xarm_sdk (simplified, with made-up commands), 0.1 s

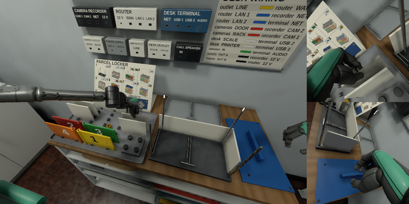R 449 -400 192, 0 0 -100, 50 87 0, 25, tips 15 27 124, 21 67 126, 4 67 125, -12 67 122, -27 70 109. L 494 235 134, 0 0 -100, -100 6 0, 1, tips 16 -39 125, 22 -56 126, 5 -55 125, -13 -52 122, -28 -51 109. Base. Head 15 40. Camera 97 23 614, 72 20 -67, 27 -96 -1
right.set_servo_cartesian([448.6, -399.6, 191.9, -179.8, 0.0, 150.0])
right.set_gripper_position(219)
right.move_thumb(14.8, 26.9, 124.3)
right.move_index(21.0, 66.7, 125.7)
right.move_middle(4.1, 66.6, 125.4)
right.move_ring(-12.4, 67.0, 121.7)
right.move_little(-27.5, 69.6, 109.4)
left.set_servo_cartesian([494.3, 234.9, 133.7, 179.9, 0.0, -93.4])
left.set_gripper_position(11)
left.move_thumb(15.6, -38.9, 125.2)
left.move_index(21.9, -55.6, 125.8)
left.move_middle(4.6, -54.6, 125.1)
left.move_ring(-12.7, -52.4, 122.2)
left.move_little(-27.9, -51.2, 109.3)
base.move(0.0, 0.0, 0.0)
head.move(15.4, 40.0)

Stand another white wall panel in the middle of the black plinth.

right.set_servo_cartesian([448.6, -399.8, 192.3, -179.9, 0.0, 150.0])
right.set_gripper_position(215)
right.move_thumb(14.6, 27.3, 124.4)
right.move_index(20.9, 66.7, 125.9)
right.move_middle(4.1, 66.8, 125.7)
right.move_little(-27.3, 69.8, 109.3)
left.set_servo_cartesian([494.7, 233.8, 171.7, 179.9, 0.0, -93.4])
left.set_gripper_position(0)
left.move_thumb(16.5, -54.7, 120.0)
left.move_index(20.9, -47.0, 122.8)
left.move_middle(4.5, -52.2, 124.0)
left.move_ring(-12.3, -51.0, 121.3)
left.move_little(-27.8, -51.3, 109.3)
